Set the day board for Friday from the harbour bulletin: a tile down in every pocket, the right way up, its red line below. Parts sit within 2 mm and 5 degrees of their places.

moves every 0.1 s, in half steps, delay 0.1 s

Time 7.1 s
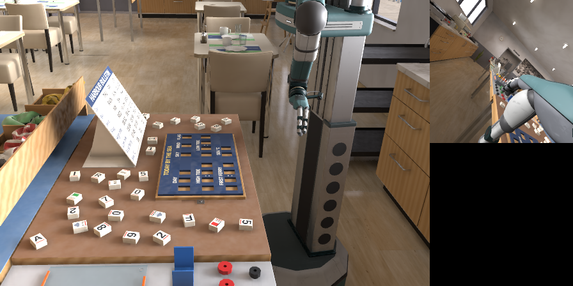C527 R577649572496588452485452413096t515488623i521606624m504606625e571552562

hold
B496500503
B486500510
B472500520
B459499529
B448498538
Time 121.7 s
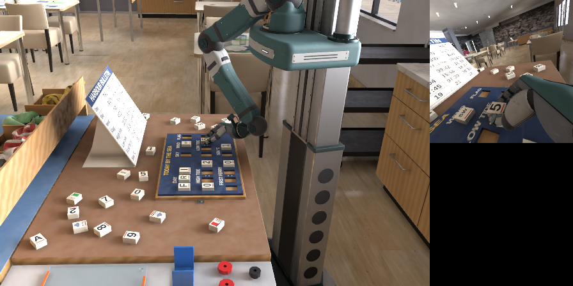C527 R494681620417555494493500600014t516526624i516566626m506544567e497586629

hold
Rt500505499i500495499
Rt500502500i500498500
Rt500499500i500501500
R498504499t500497500i500504500
Rt500495500i500506500
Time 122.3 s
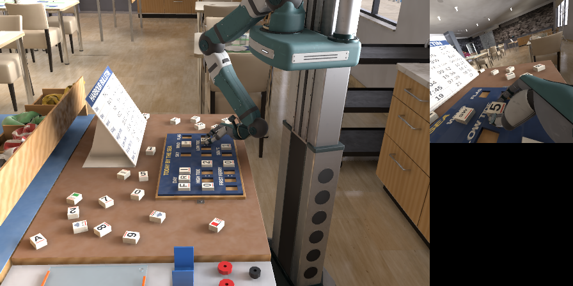C527 R494681620416554494493500600016t517524624i516567626m506544567e498586629

Rt499492500i499510500m500500503
R498502499t498492500i499510500m500500505
Rt497493500i498509500m500500506
Ri498507500
hold
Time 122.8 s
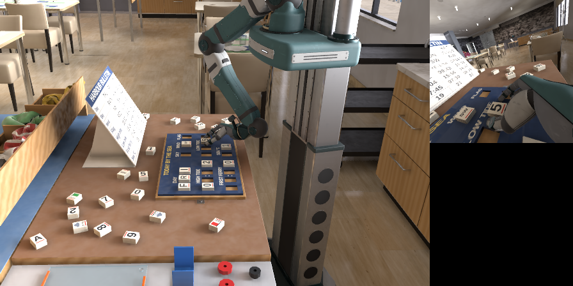C527 R494681620416554494492500600028t516516624i516575625m506543573e497586629

Rt497498500m500500501
R500502500t498503500i499499500
R499498502t499507499i500495499m500500498
R499484502m500500497
R497468497501496498500t500506499i500495499m500500497
R479450478505482489500t500498501i500502501m500500503
R457440454512462479500
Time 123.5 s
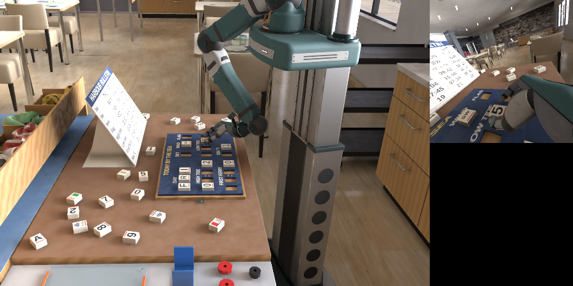C527 R494676619418556492490500600019t515523624i516571624m506543571e493581629

R431446426521442471500m500500503
R414460407526430468500t500499500
R407472397530424467500
R405480394532424468500
R404488392533424470500
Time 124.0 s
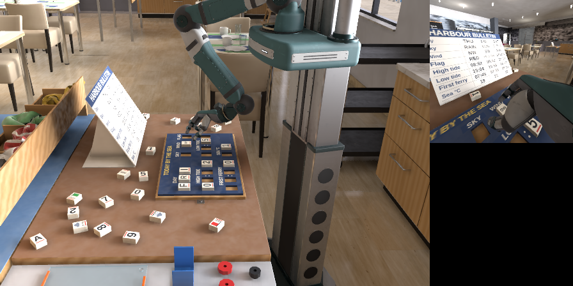C527 R475666598448580469438490578024t515519625i516574626m506543574e472554605

R403494389535426472500
R404502385536428475500
R406510384536430477500
R408522384535432481500
R412530392534438483500
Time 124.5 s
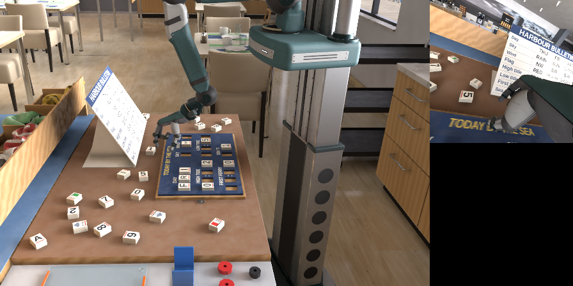C527 R452668571488597477402493521024t515519624i516574626m506543574e469533576

R432536416524452488500
R455536446515470492500
R480526474
R494510490502496501500
hold
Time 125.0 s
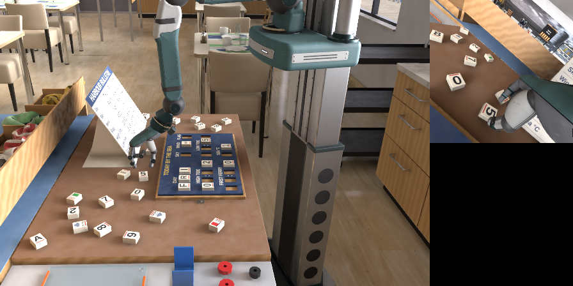C527 R440676556501600492400500490024t515519624i516574626m506543574e470535568

R501500498500500500500
hold
hold
hold
R501518498
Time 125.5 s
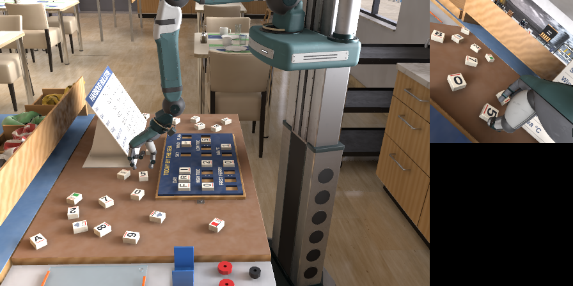C527 R440675556501600492401500490024t515519624i516574626m506543574e470535567

R501536498
R502540499
R502530501
R502516501
hold
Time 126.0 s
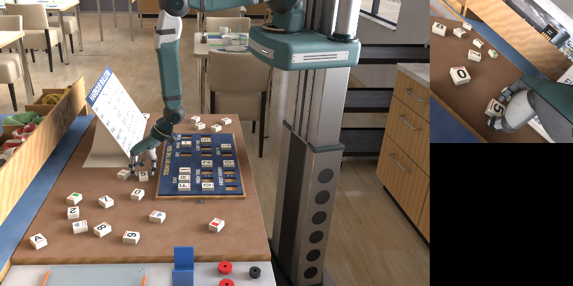C527 R440683556501600492401500490024t515519624i516574626m506543574e470543567

hold
Rt500507500i499493500
Rt500513500i500487500
Rt500509500i500491500
Rt500504499i500495499m500500499
R498500499504496501500i501496498m500500497
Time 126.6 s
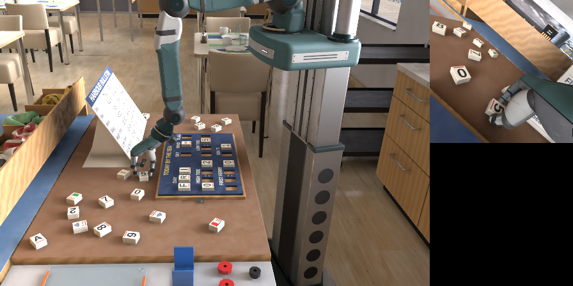C527 R440683556501600492401500490014t515526625i515567626m506543574e470543567

R499502498515478504500t501504498
R500502494529456506500m500500497
R502500492540440513500m500500497
R504500493544432521500
R509504492546432528500t500504500i500496499m500500497
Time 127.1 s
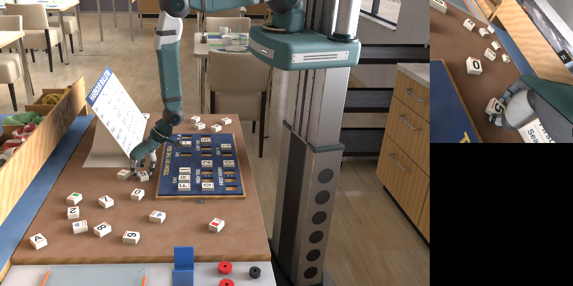C527 R440683555490598517413499451014t516526624i516567625m507544569e471543564

R509506492545434533500
R510506494540444536500
R509504496532456534500
R506504500519476522500
hold
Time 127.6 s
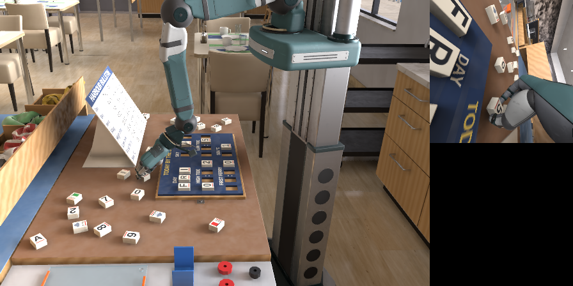C527 R441684555453582534442500418014t516526624i515567625m507544567e473550561

hold
R500500500500500500500
Rt500503499i500497499
Rt500501500i500499500
R500498500t500499500i500501500
Rt500497500i500503500
Rt500495500i500505500
Rt500490500i500510500m500500502
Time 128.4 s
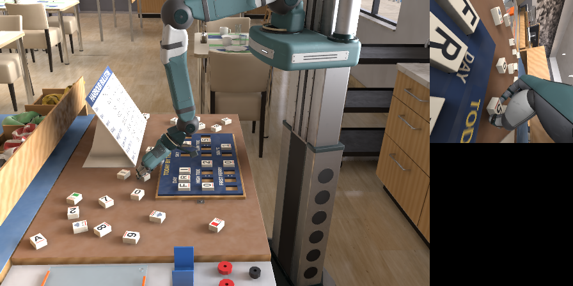C527 R441684555452581534443500418018t515523624i515569625m507543567e473550561

Rt500492500i500508500m500500505
Rt500495500m500500505
Rm500500504
hold
Rm500500502
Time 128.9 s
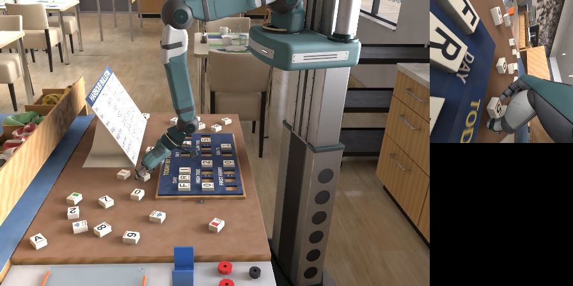C527 R441684555452581534443500418031t515515625i515578625m507543574e473550561

R500498500
R500494500
R500480500
R500468500496504499500
R499458502481520495500
R498456506462540489500
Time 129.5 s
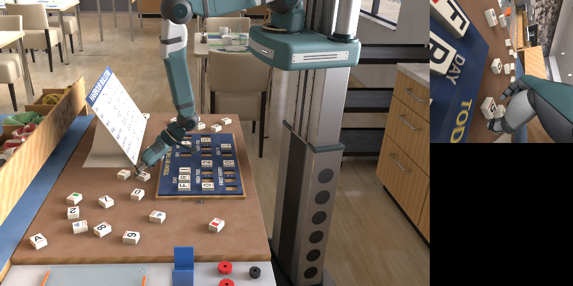C527 R441678555456584531438497422031t515515625i515578625m507543574e472544561

R498462508444556484500
R499474510437564482500
R499484512435566481500
R501490513434566483500
R501496513432568485500
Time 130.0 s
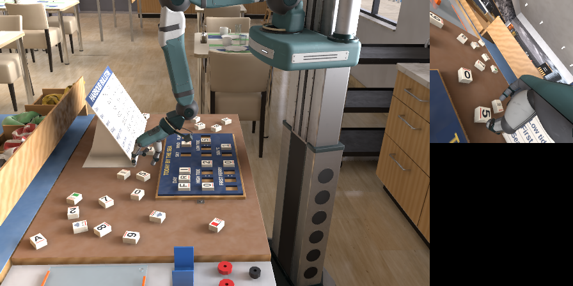C527 R442672556477597502408479468031t515515625i515578625m507543574e471538565

R502502513432568485500
R504510514432566485500
R507514512433564487500
R505522512444552490500
R504526509460536493500
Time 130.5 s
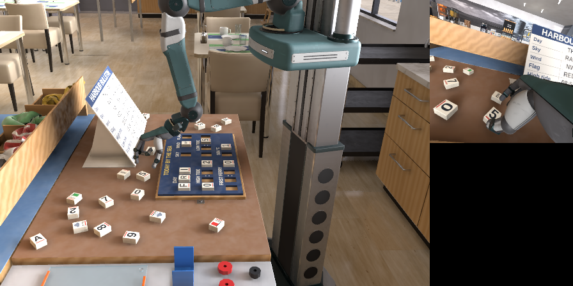C527 R443674557476585454408495539031t515515625i515578625m507543574e470545570

R503520505480518496500
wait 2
R499498502500500500500
hold
R500500500
hold
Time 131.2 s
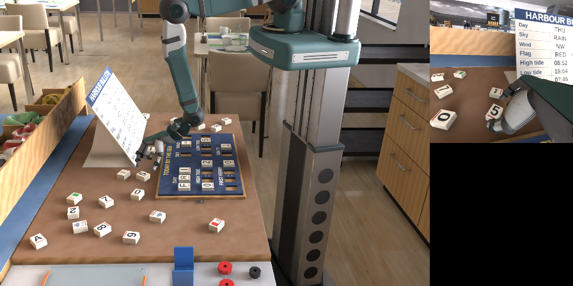C527 R443676557473581449411500546031t515515625i515578625m507543574e470548571

hold
R490516497
R481532493
R485536494
R494528498
R501516502
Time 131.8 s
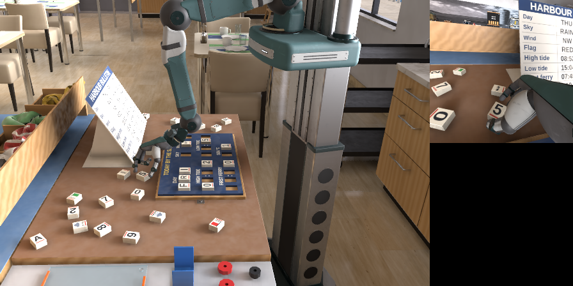C527 R440683556473581448411500546031t515515625i515578625m507543574e471554571

hold
hold
hold
Rt500512500i500488500
hold
Rt500508500i500492500
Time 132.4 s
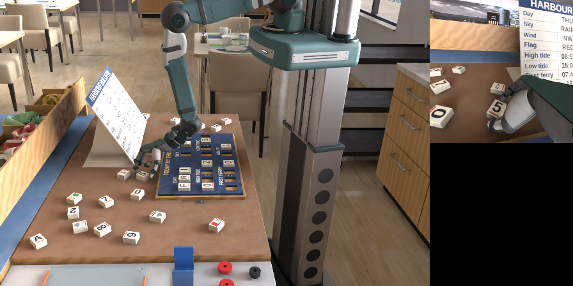C527 R441683556473581448411500546021t515521625i515571626m507543574e471555571

Rt500503499i501498499m500500499
R499500498509492496500i501497499m500500497
R495498495528476489500t500506499i501494499
R494496492544458483500m500500497
R492496491554444484500m500500497
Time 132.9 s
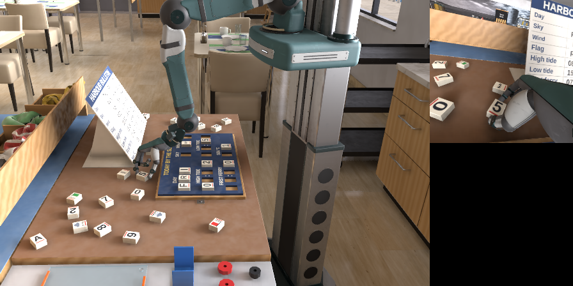C527 R440683556486591460405499531020t515522625i515571625m507543571e470549570

R494496492555436489500
R496498491553432496500m500500497
R499498489551430504500
R503500490549430510500
R505500491548430516500
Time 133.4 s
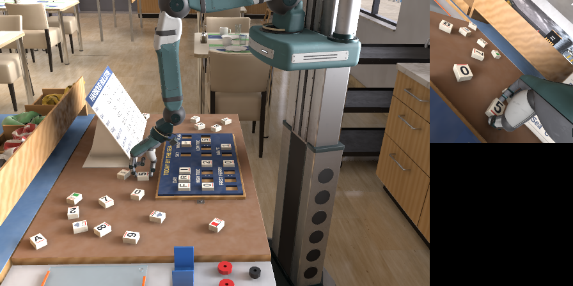C527 R440683556498600504404499471020t515522625i515571626m507543568e471543566

R507502491546430521500
R509504492542436527500
R507504496536446527500
R505494497525464522500
R502478499511482512500
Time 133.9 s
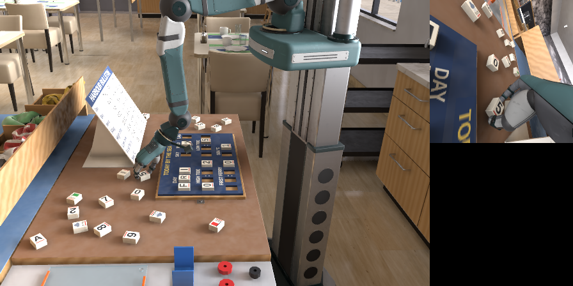C527 R440683555468590530431500428020t515522625i515571626m507543568e472546562

R512458510503498503500
R528440527499506498500
R548438549498512493500
R568450567496518491500
R581466579496524491500
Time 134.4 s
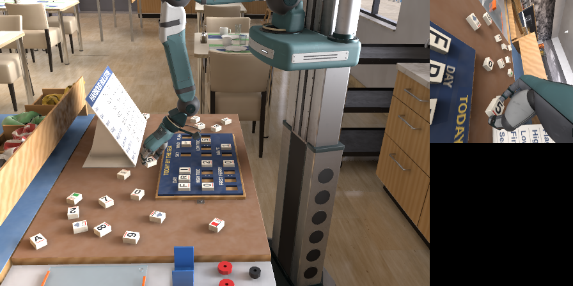C527 R450670564472590532427502432020t515522625i515571626m507543568e471533566

R586478585496526491500
R585488589497530489500
R584494591497532489500
R584500592496536491500
R586506593496540491500
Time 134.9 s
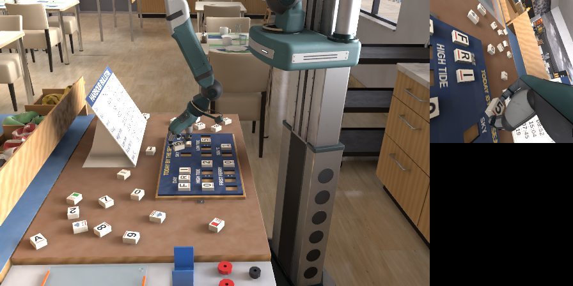C527 R473666585489594533412506453020t515522625i515571626m507543568e469532584

R584516592496544491500t501506499
R582526592494546490500
R570536576496540493500
R550542552497528495500
R527536529499516498500
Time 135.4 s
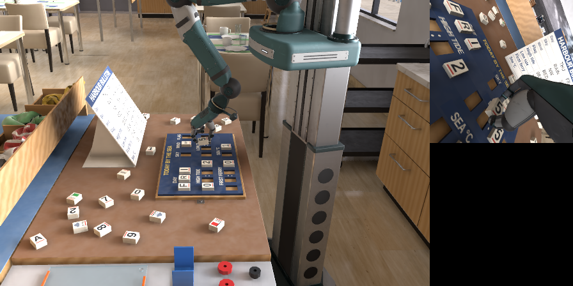C527 R493674604507595530402511486020t515522625i515571626m507543568e472544609

R511518513
hold
hold
hold
R500500500500500500500
hold
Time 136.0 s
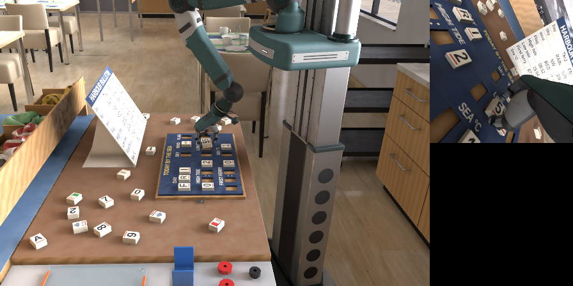C527 R494676606508595530401512489020t515522625i515571626m507543568e473547612

hold
R497506503t501506499i500494499
R496512507502502501500m500501499
R496514505
R498510499500500500500
R495506495
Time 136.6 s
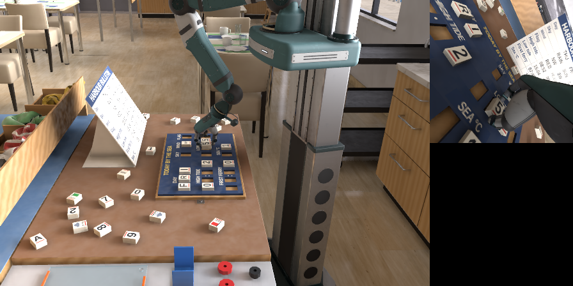C527 R494678607508595530401512490020t516522625i515571625m507544567e473548613

R494506492498500501500
R498506493501500511500
R504508495503500518500
R507508498505500518500
R506508500505500512500
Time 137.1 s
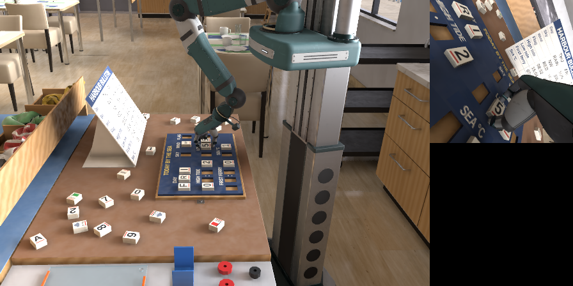C527 R493680605499595531401502490021t515521625i514570625m507544567e474555611

hold
R502506501501500502500
hold
hold
Rt501504499i501495499
R498506499t500501500i500498500
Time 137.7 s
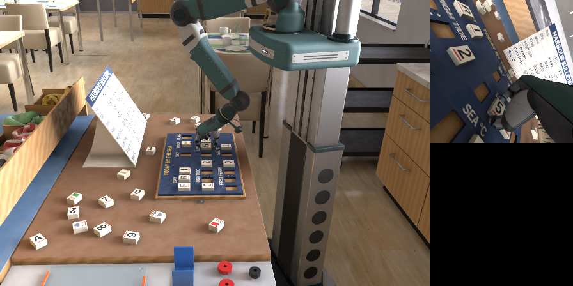C527 R494680606497594533401500490020t515523624i515571625m507544567e474557611

R496504499t500499500i500501500
R496500499t500497500i500503500
R498486499t500495500i500505500
R501470504499504502500t500489500i500510500m500499503
R507454525492524506500t500492500i500508500m500499505
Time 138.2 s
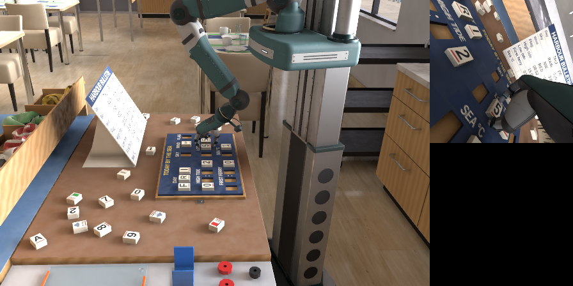C527 R493677606496594533400499491029t515517624i514577626m507544567e474555611

R515448550484548512500t500495500i501504500m500500506
R521454572478570521500t500499500
R527468587474582526500m499500503
R532478592473586530500
R533484595476586535500
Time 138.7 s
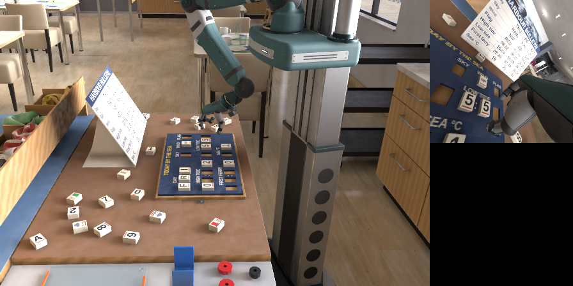C527 R499667623492599515415486551035t515512624i515581626m506543574e485549636

R533490595476584539500
R535494597478582542500
R539500598481580545500
R542504599482580549500
R544512602485578554500
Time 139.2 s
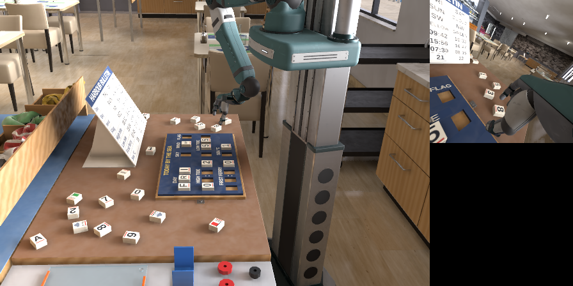C527 R506665645467594510472479594035t515512624i515581626m506543574e504550654

R545520606486576556500
R546530609489572561500
R547540607491568560500
R537548583495550546500
R526550553498530530500
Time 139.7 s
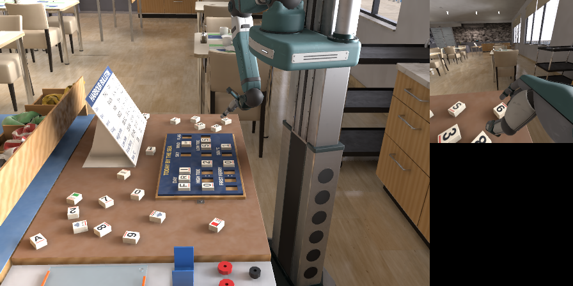C527 R516673674434567534543497590035t515512624i515581626m506543574e528560664

R514534525500514515500
R508514509
hold
hold
hold
